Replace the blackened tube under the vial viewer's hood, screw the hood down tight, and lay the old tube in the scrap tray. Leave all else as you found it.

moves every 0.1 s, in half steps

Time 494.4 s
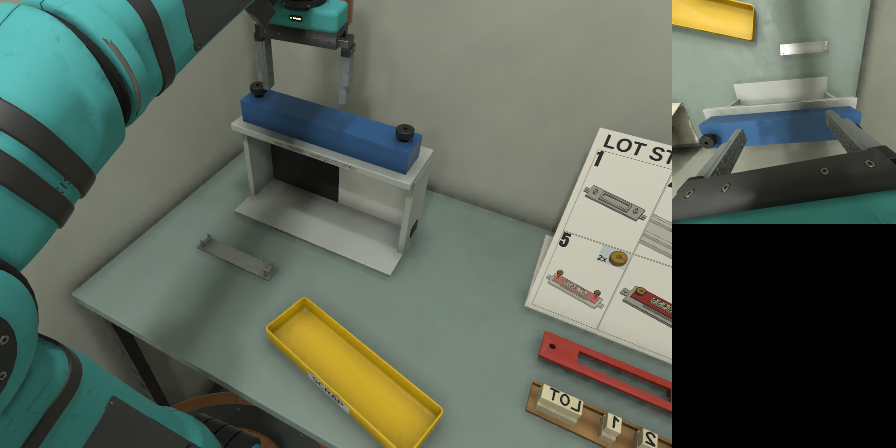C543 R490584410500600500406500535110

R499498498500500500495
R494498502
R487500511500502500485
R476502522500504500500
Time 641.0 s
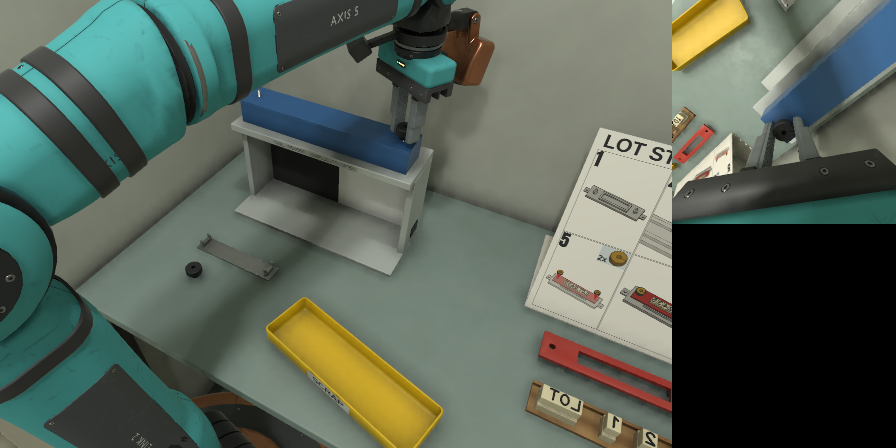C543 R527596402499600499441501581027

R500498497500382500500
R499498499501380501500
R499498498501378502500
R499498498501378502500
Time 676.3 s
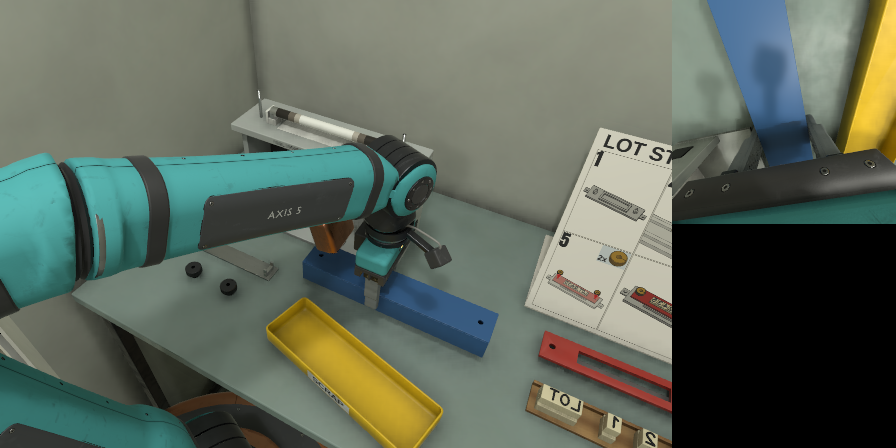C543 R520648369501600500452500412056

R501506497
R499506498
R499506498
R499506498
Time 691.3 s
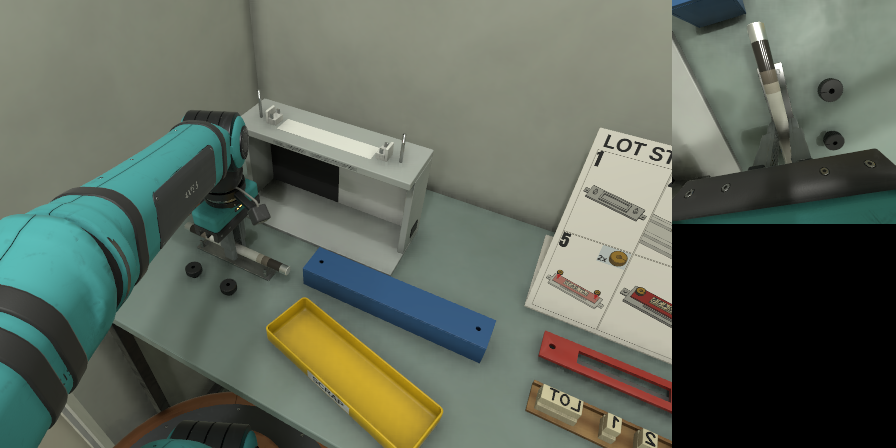C543 R458652392500600500452500412015

R500506500
R499506498
R499506498
R499506498
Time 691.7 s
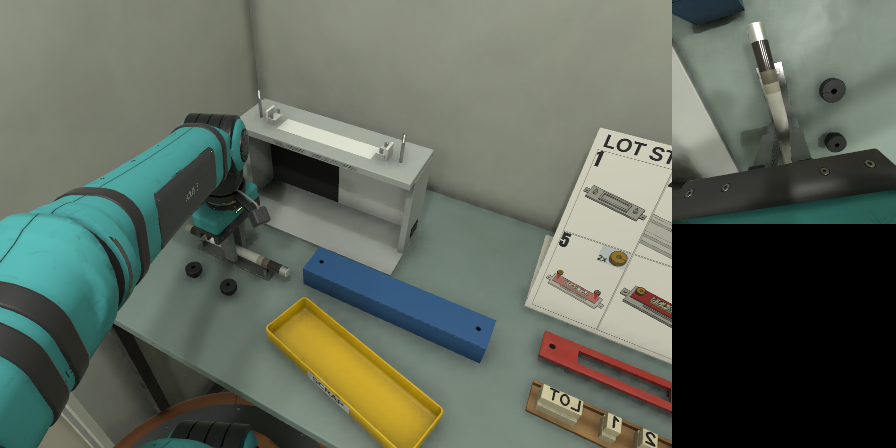C543 R458653392500600500452500412015

R500506500
R499506498
R499506498
R499506498
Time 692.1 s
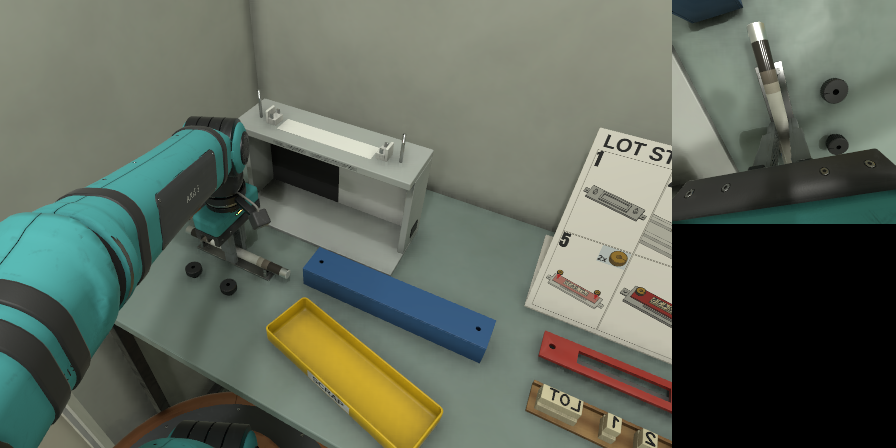C543 R458654392500600500452500412015

hold
R499504498
R499498498
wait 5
R499498498500500500519
hold
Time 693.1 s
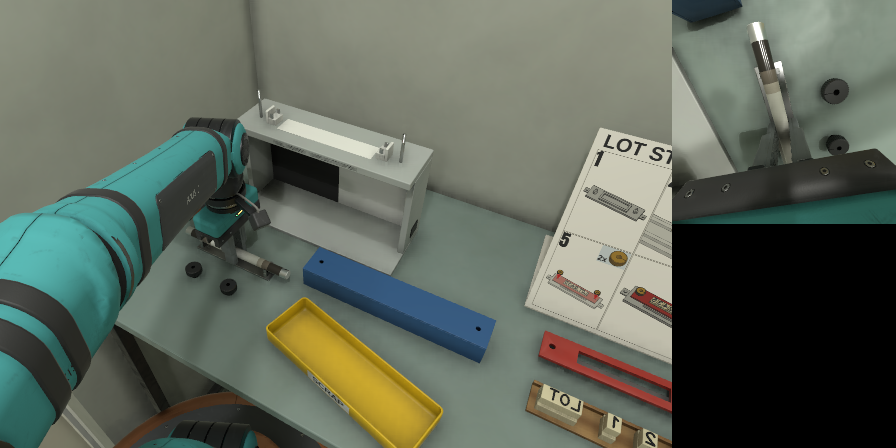C543 R458654392500600500452500412025

hold
hold
hold
hold
R500490500
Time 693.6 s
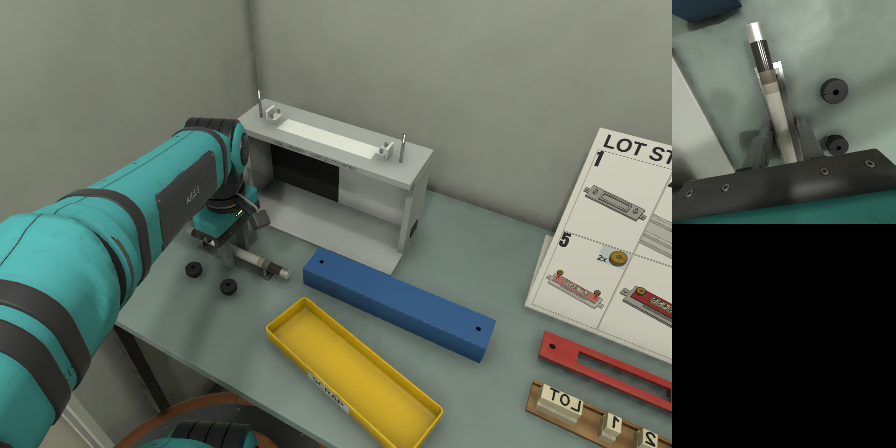C543 R458654392500600500452500412034

R500480500
R500466500
R499452498
R500436500
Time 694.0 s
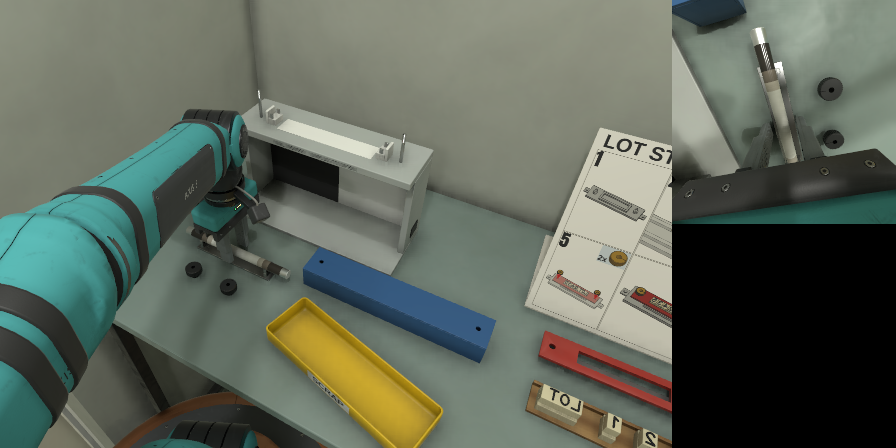C543 R458650392500600500452500412034

R502424499500500500503
R504410503
R506400506
R508394510
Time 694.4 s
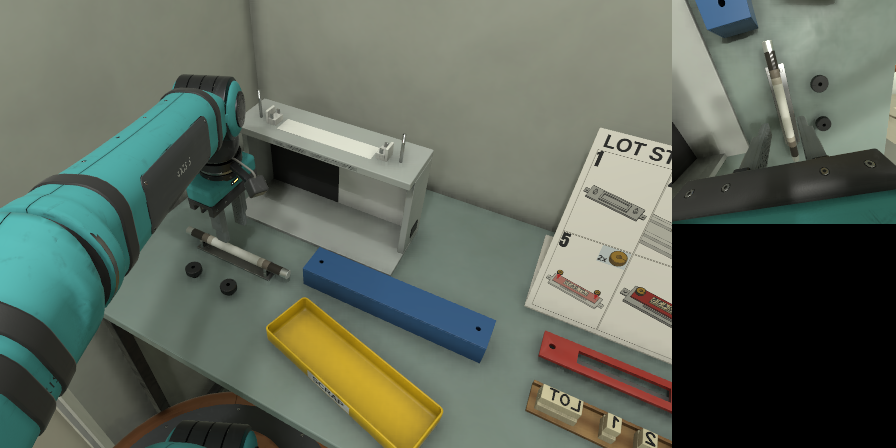C543 R458636392500600500452500412037

R508392511500500500505
R511390512
R512388514500500500503
R514388513
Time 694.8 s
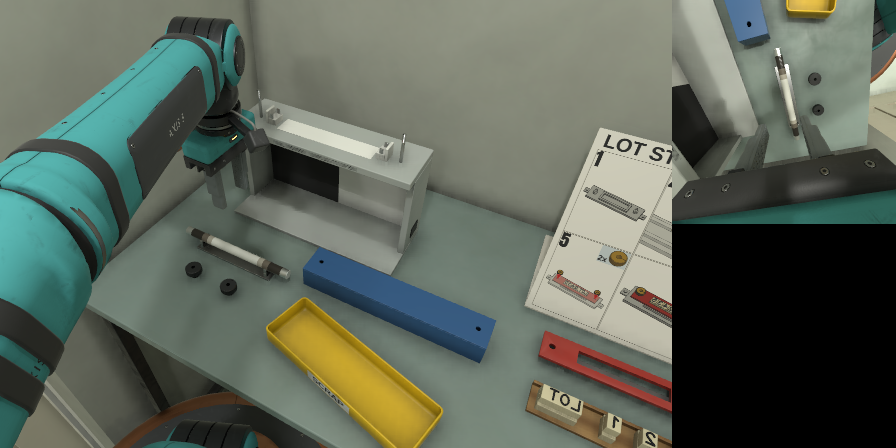C543 R460618395500600500452500412045

R514390513499500498503
R514390513
R513392516
R516398521500500500500
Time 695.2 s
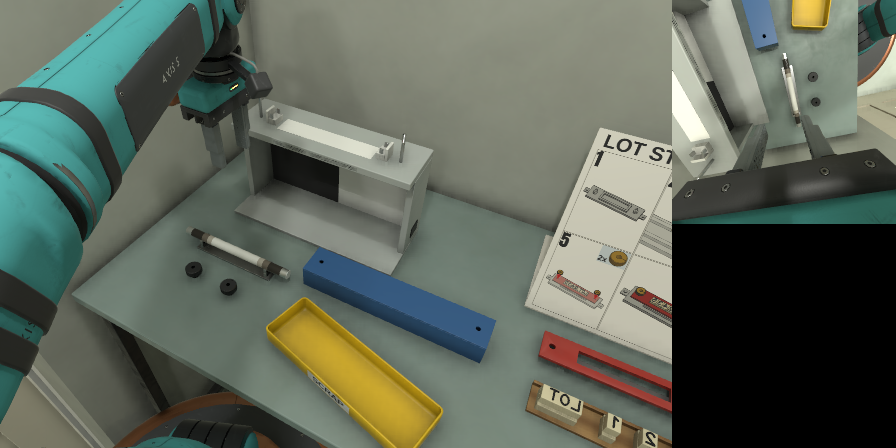C543 R462600397500600500452500412048

R521410530500500500504
R530436547500502500500
R538460566500504500500
R545482582500506500500
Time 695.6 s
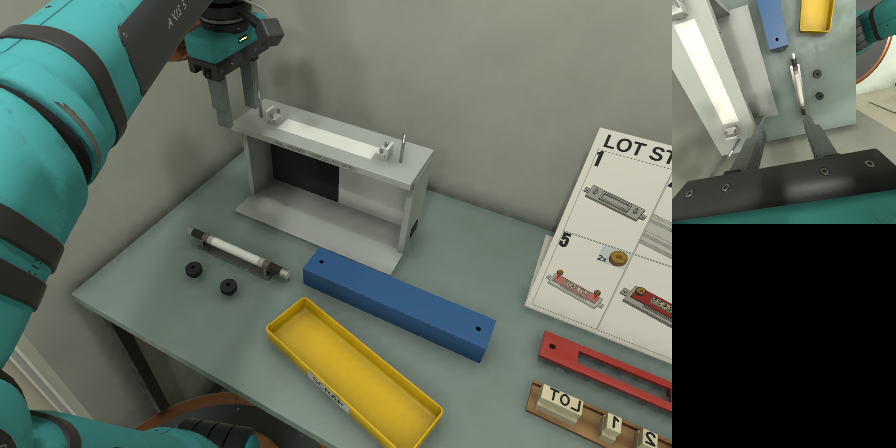C543 R467588404500600500451500413052

R551492591500506500503
R554498594499506498500
R554500593499506498500
R555500593500506500500
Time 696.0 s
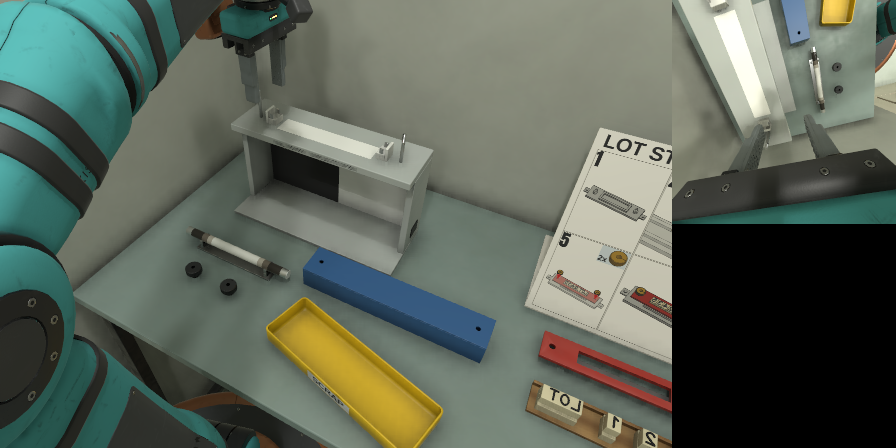C543 R475587420500600499448500415055

R553498592502506499500
R555498593502506499500
R553498594502506499504
R553498594502506499500
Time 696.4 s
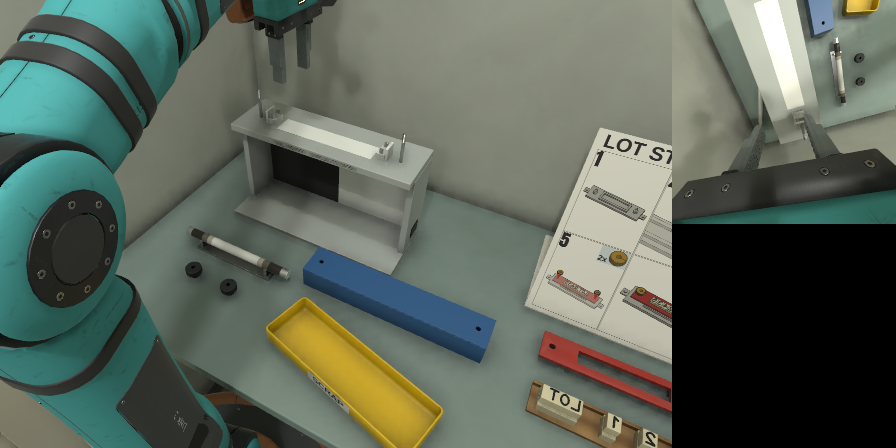C543 R484587435500600500445500416058

R553500592500506500500
R551506586500506500500
R547516579500506500500
R536540558
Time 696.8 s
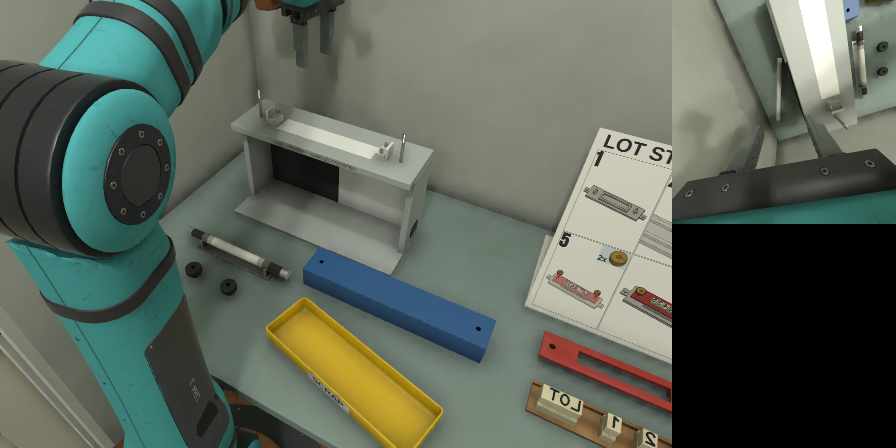C543 R493588450500600499442499419059

R523564535
R511586515
R504596505
R500596500502500499500
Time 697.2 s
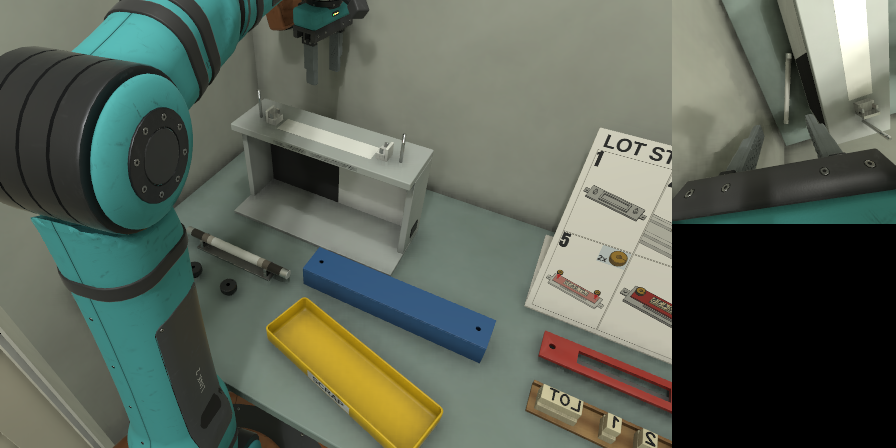C543 R496601455500600499441499419059

R499590498
R498576497
R498562497
R499548498
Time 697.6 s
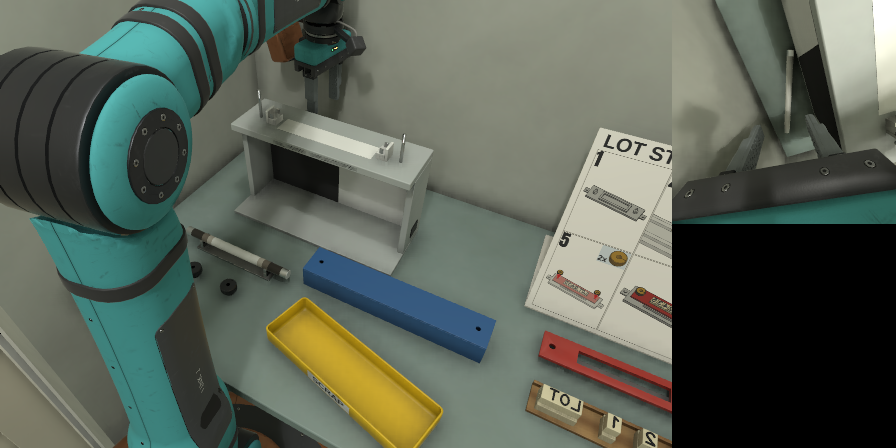C543 R496615455500600500441500419059

R499536498
R499520498
hold
hold
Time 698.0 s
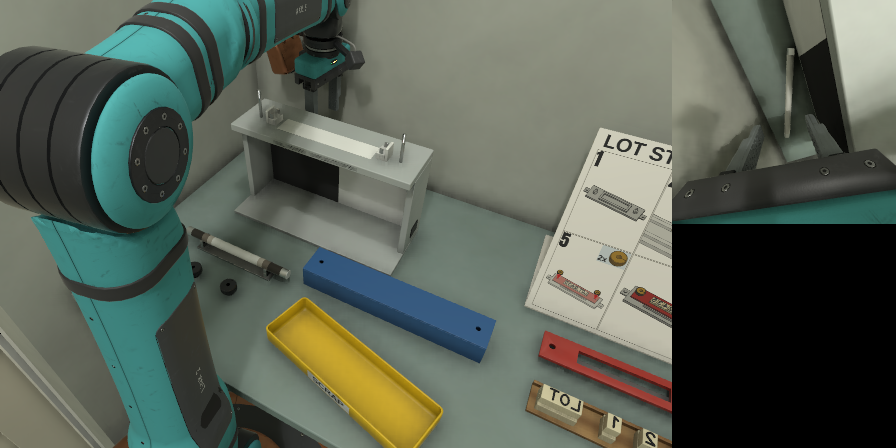C543 R496620455500600500441500419059

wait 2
R502500499
R502502499500500500503
R502506499
R500510500
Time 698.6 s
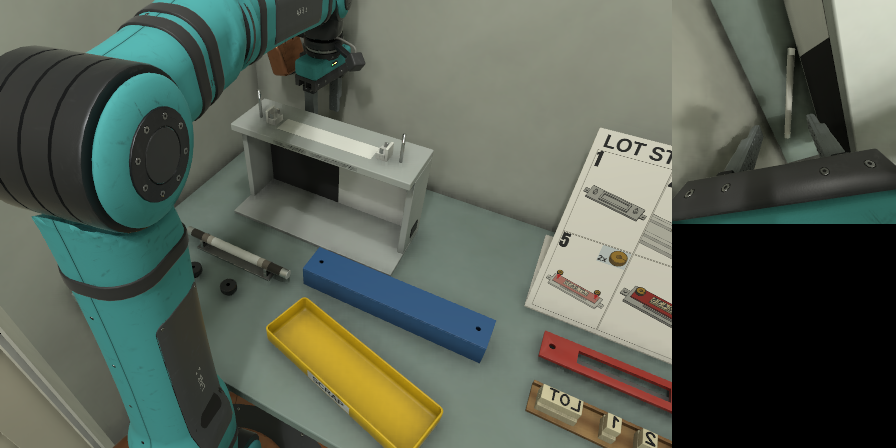C543 R496620455500600500441500419062

R500512500
R500512500
R502512499
R502512499
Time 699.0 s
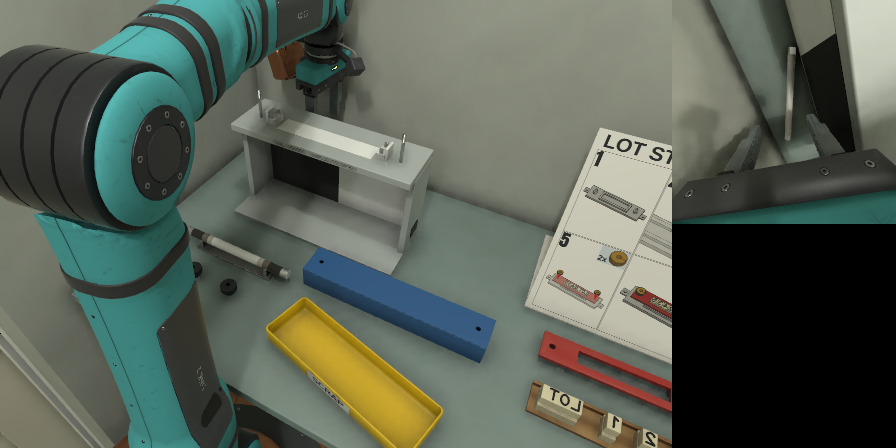C543 R496623456500600500441500419062

R502514499
R499514498
R499514498
R499512498
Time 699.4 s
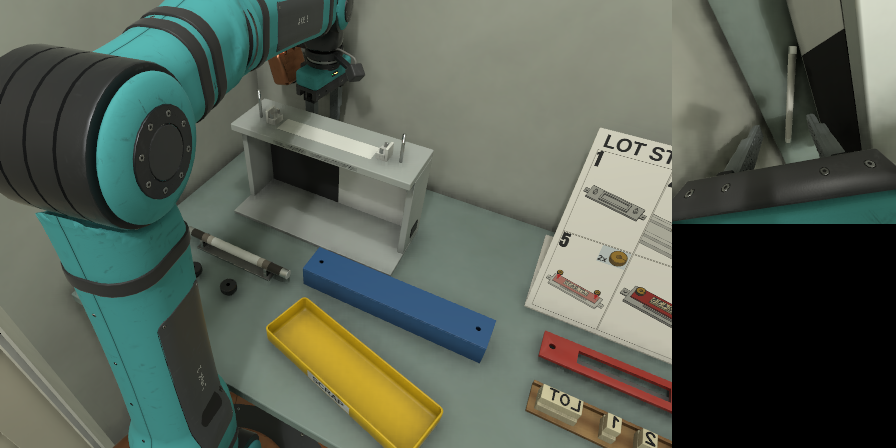C543 R496625456500600500441500419062

R500512497
R500512497
R500512497
R499512498
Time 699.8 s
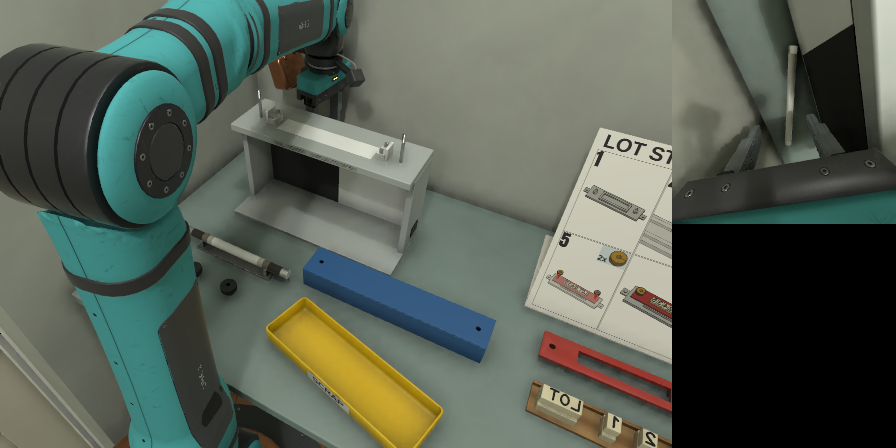C543 R496628455500600500441500419062

R499512498
R499512498
R499512498
R499514498
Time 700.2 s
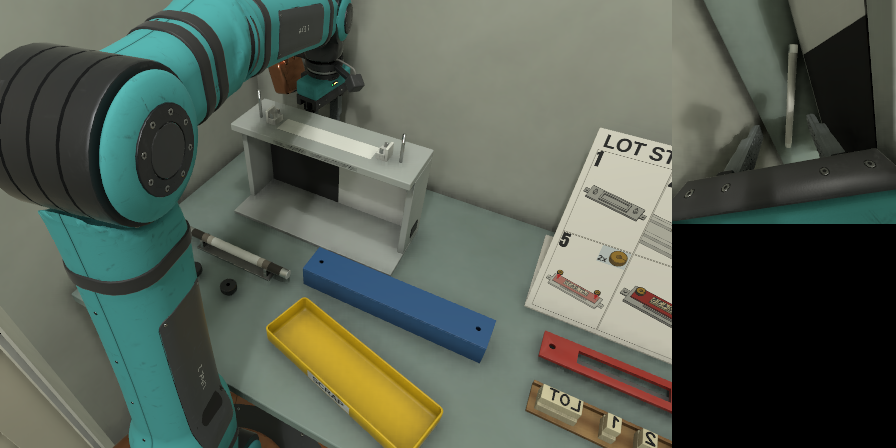C543 R496630456500600500441500419062

R499514498
R500512497
R500512497
R500512497
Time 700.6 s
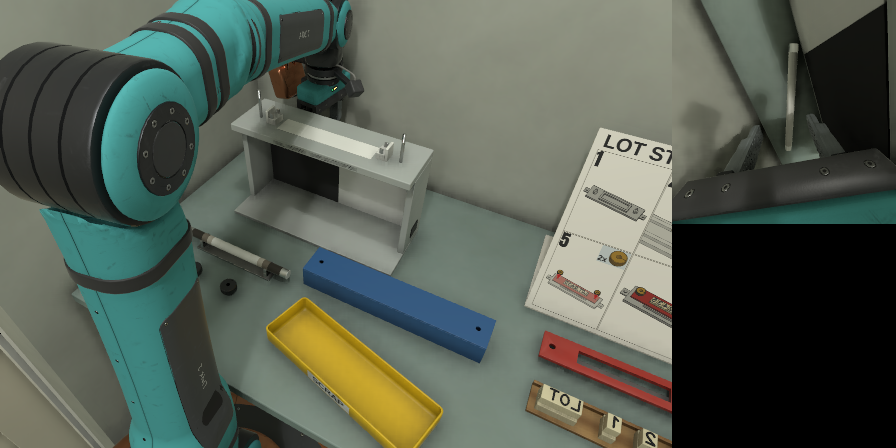C543 R496633455500600500441500419062

R499512498
R499512498
R499512498
R500512500
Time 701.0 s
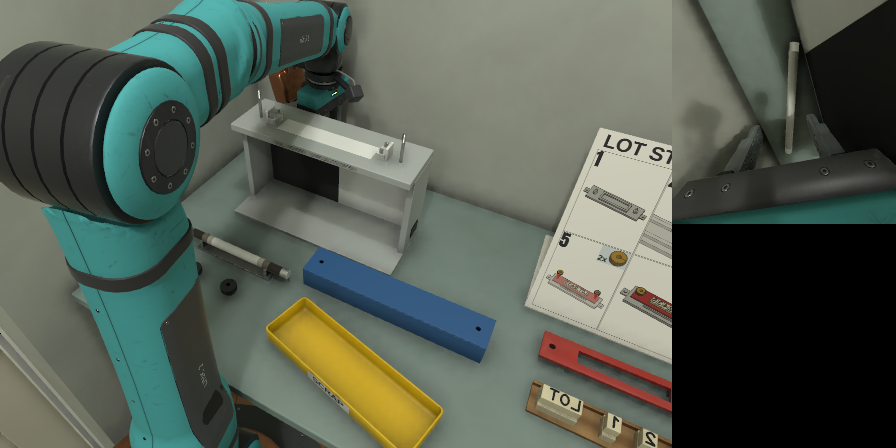C543 R496635455500600500441500419062

R500512500
R500512500
R499512498
R499512498
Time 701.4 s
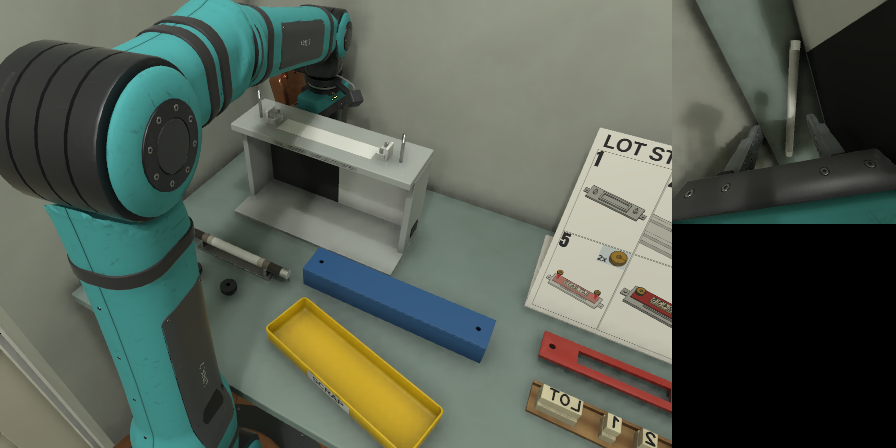C543 R496638456500600500441500419062

R499512498
R500512497
R500514497
R500514497
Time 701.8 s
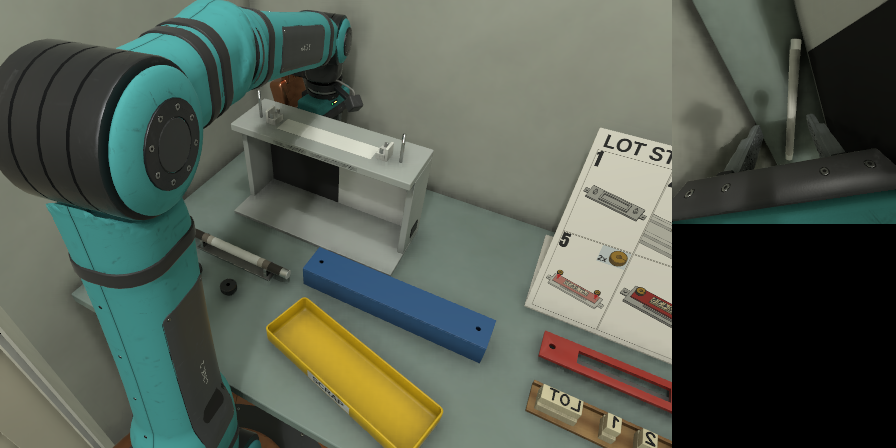C543 R496640456500600500441500419062

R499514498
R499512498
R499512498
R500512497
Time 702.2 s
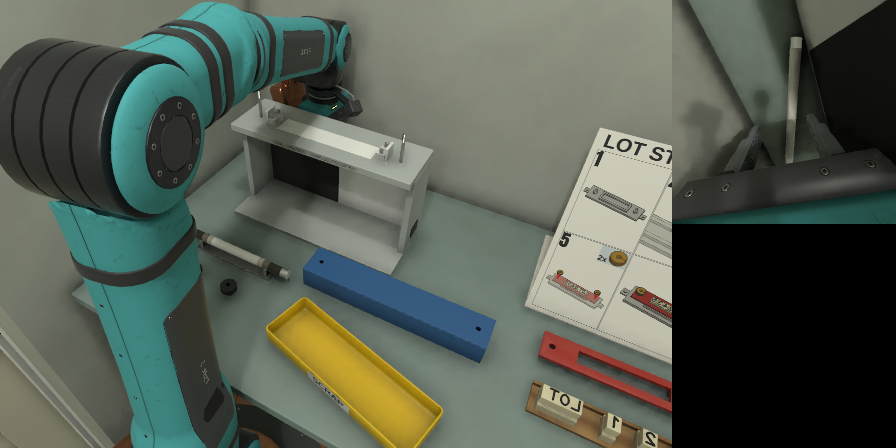C543 R496643456500600500441500419062

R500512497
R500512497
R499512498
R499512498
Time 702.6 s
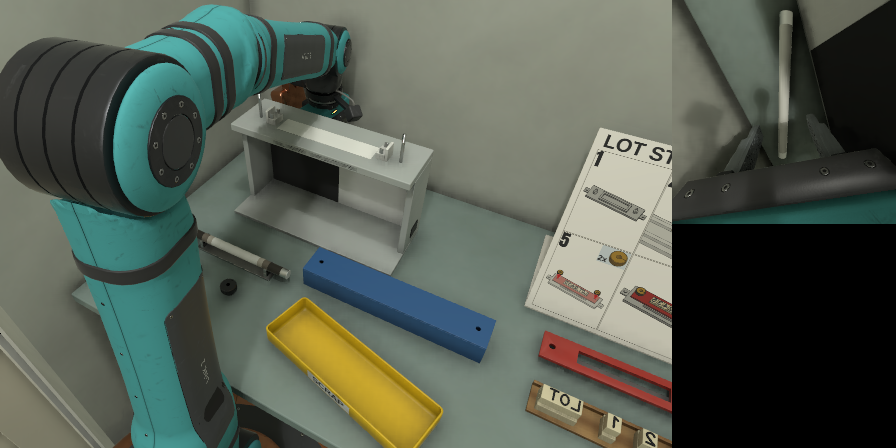C543 R496645455500600500441500419062

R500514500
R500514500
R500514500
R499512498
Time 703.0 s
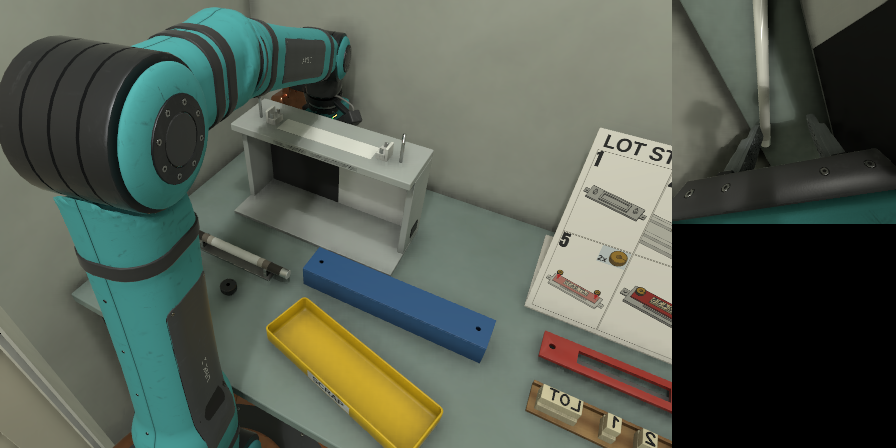C543 R496648456500600500441500419062

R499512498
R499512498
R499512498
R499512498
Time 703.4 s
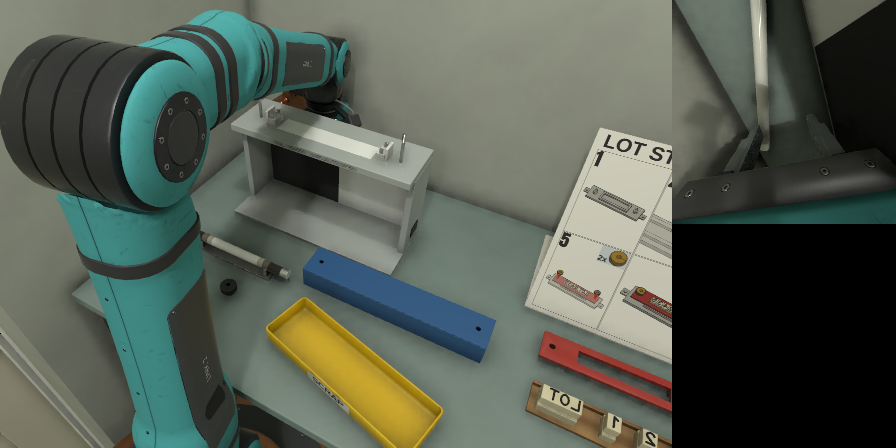C543 R496650456500600500441500419062

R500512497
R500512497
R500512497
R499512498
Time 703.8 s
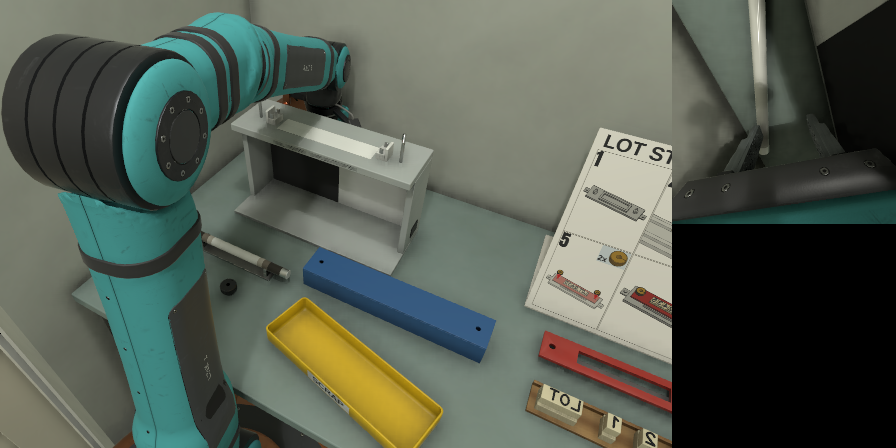C543 R496652456500600500441500419062

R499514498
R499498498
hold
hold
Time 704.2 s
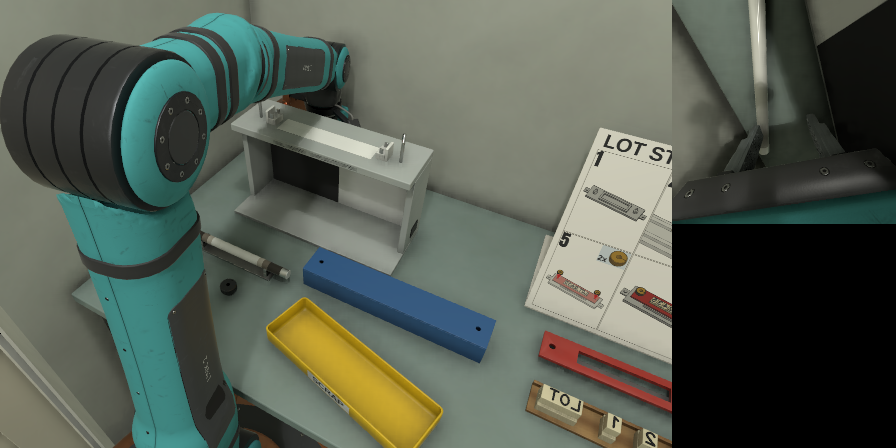C543 R496652456501600501441501419062

hold
hold
hold
R499492498
R500486497
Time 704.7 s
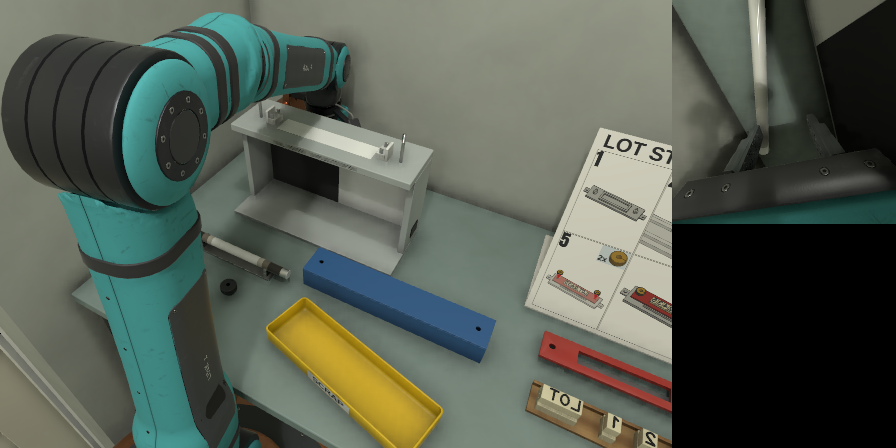C543 R496652456500600500441500419062

R503478498
R506474495500500500495
R519478489500504500500
R532484482500506500496
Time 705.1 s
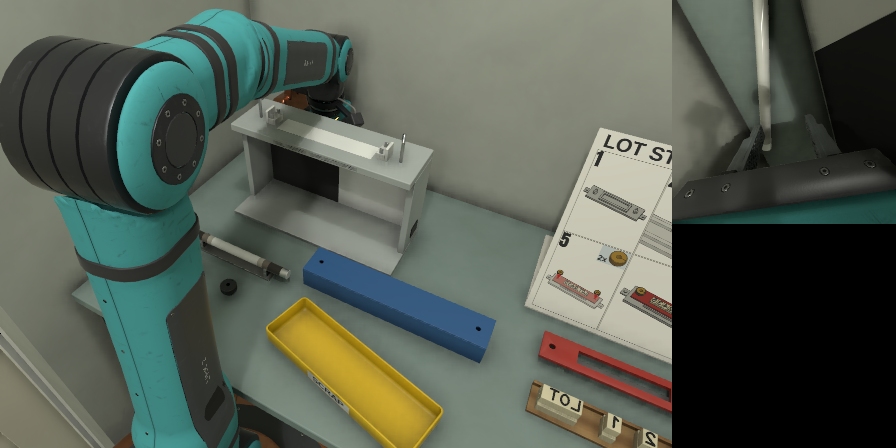C543 R498648455500600500441500420053

R543492478500508500500
R548496477500508500495
R549498475500508500500
R547498476500508500500
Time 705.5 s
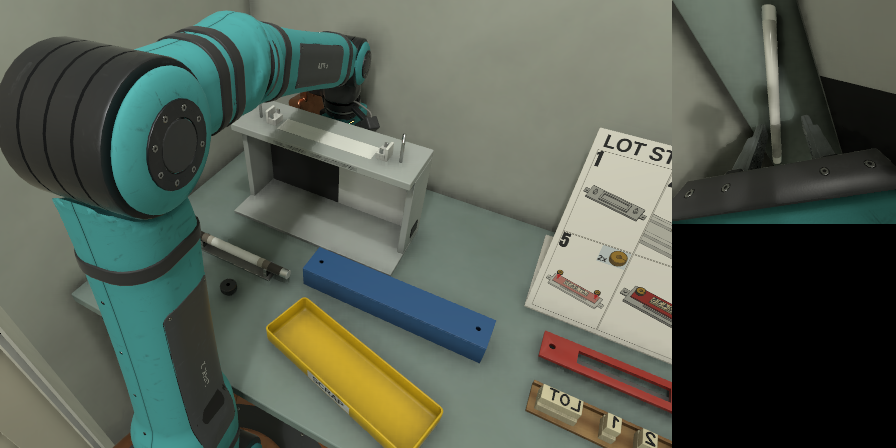C543 R506648451500600500437500422048

R539500479
R530506483499506498500
R519510489
R510512494499502498497
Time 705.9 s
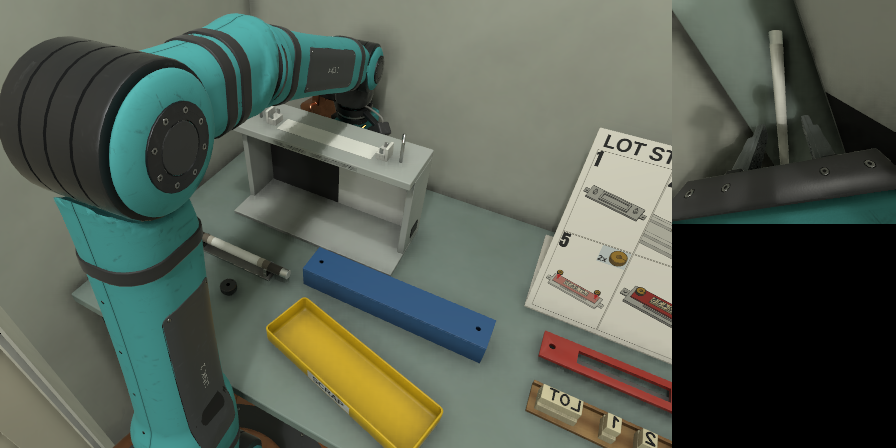C543 R511649449500600499435500424048

R506508498502500499497
hold
hold
R499498498500500500500
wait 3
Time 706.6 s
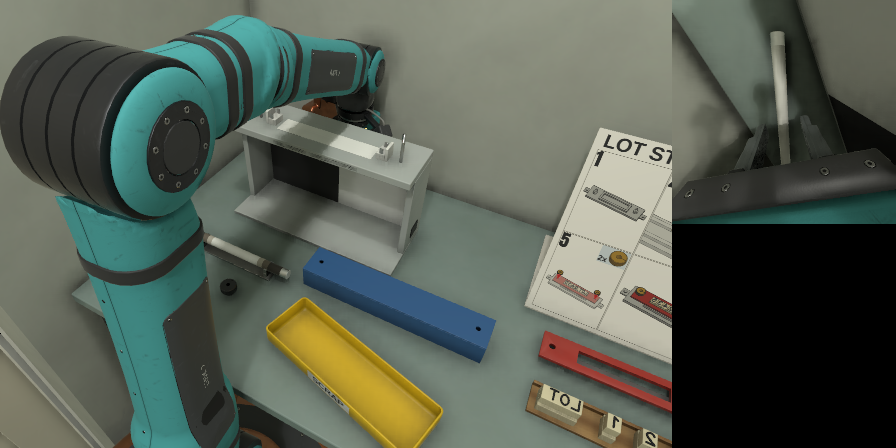C543 R511650449500600500435500424045

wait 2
R499500498
R500502497
R500506497
R500508497
R499508498
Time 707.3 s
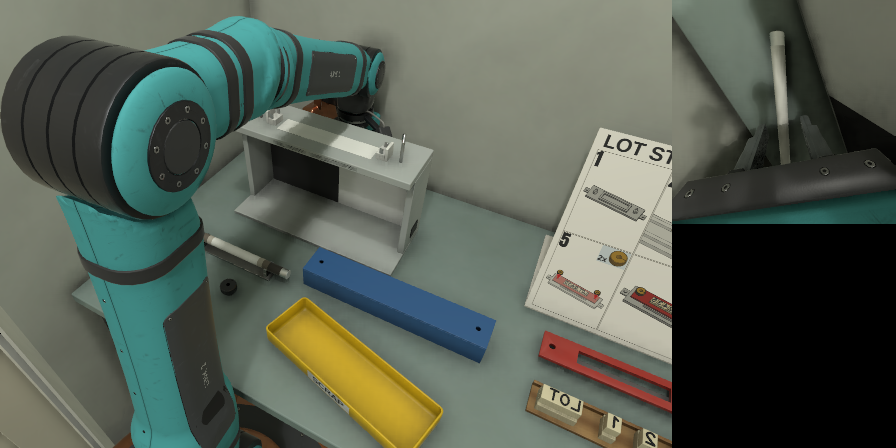C543 R511651448500600500435500424045

R499508498
R499508498
R499508498
R499508498
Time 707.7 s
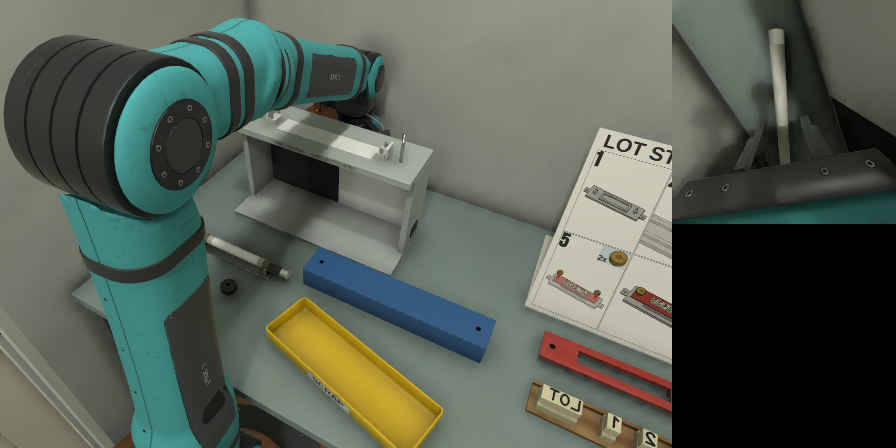C543 R511653448500600500435500424045

R499508498
R499508498
R499508498
hold
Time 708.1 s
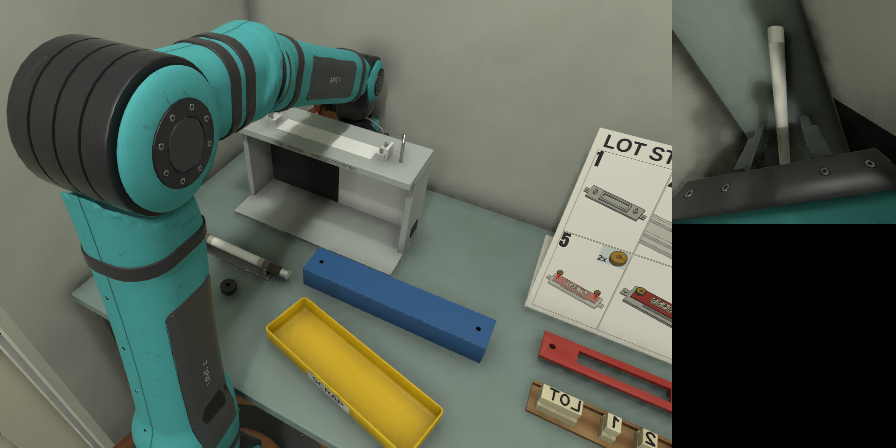C543 R511655449500600500435500424045

R499502498
hold
hold
R499498498500500500493
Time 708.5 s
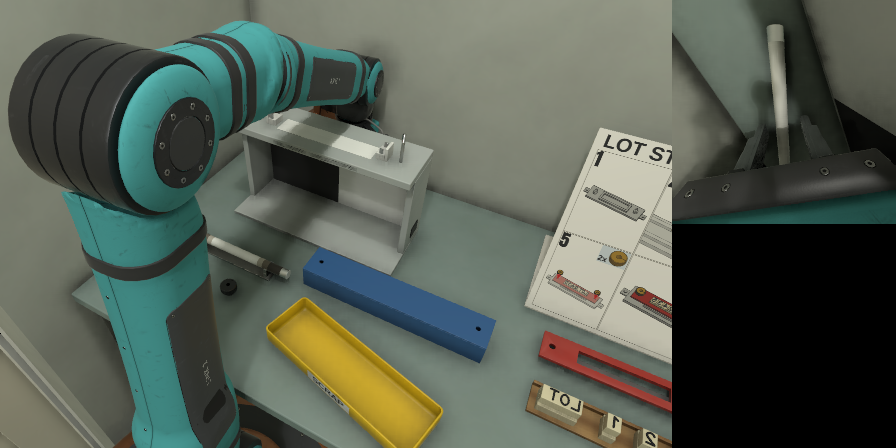C543 R511655449500600500435500424045

hold
hold
hold
R500498497500500500493
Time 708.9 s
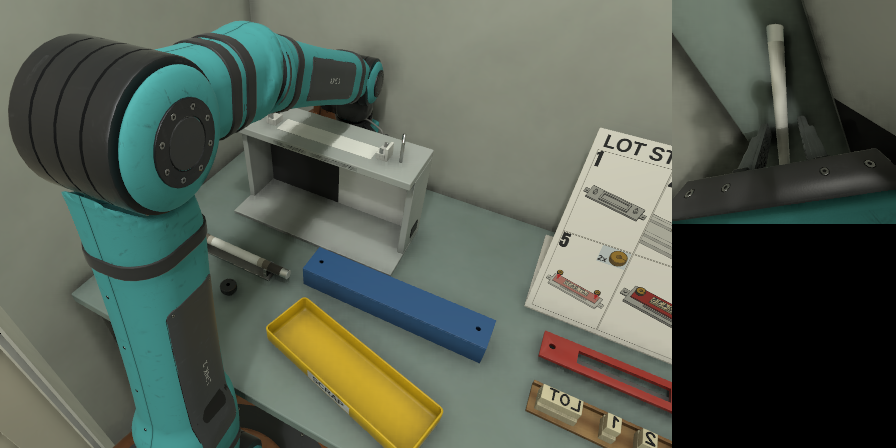C543 R511655449500600500435500424031

hold
R500498497500500500493
hold
R500498500500500500493
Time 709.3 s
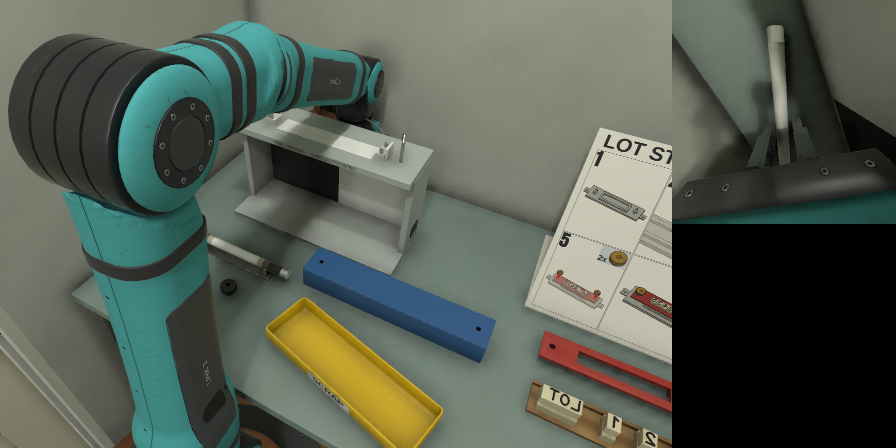C543 R511655448500600500435500424018

hold
R499498498500500500493
R499498498
hold
hold
R499498498500500500494
R499498498500500500504
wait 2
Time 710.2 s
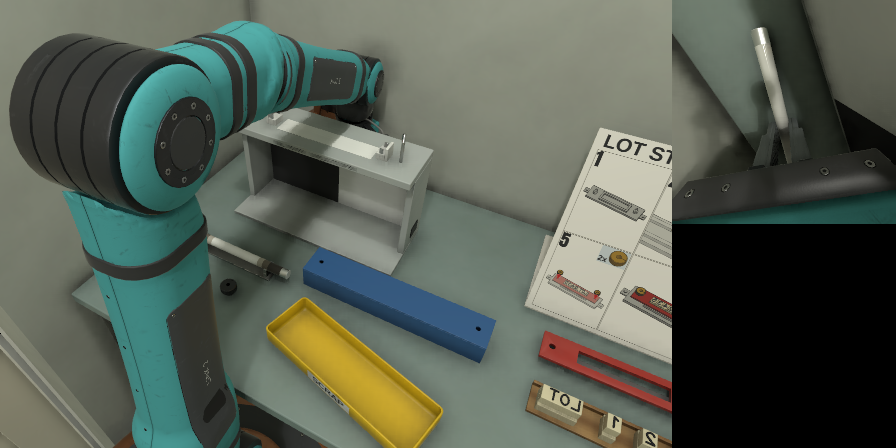C543 R511655448500600499435500424015

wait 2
R499492498
R499484498
R499474498
R500466497
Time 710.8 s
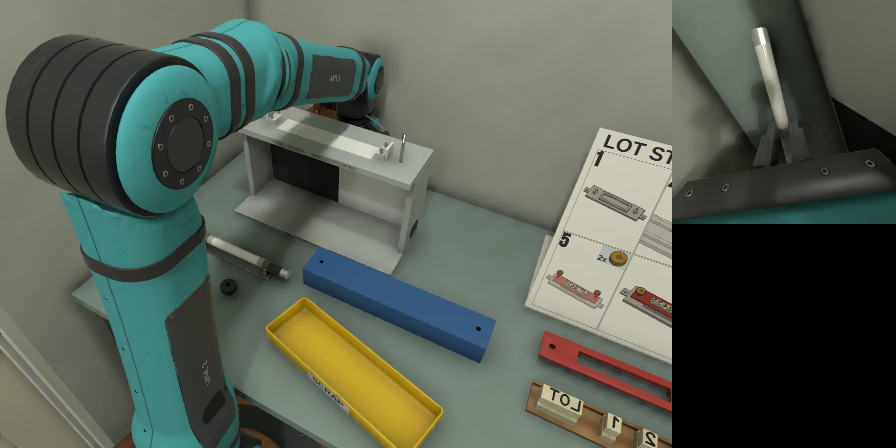C543 R511653448500600499435500424015

R502456499502498499500
R502448499500494500500
R500438500500490500500
R499432498500488500500
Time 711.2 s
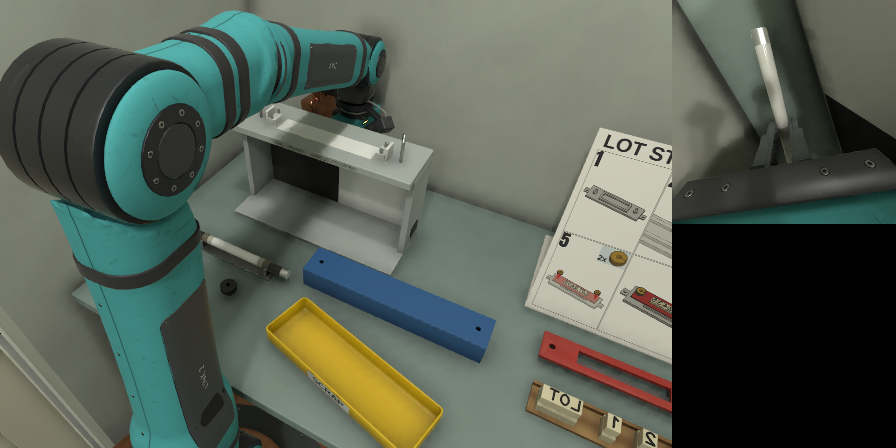C543 R511645448500600500438500422015

R499426498500488500500
R499424496500488500500
R498422497500488500500
R498424497500488500500
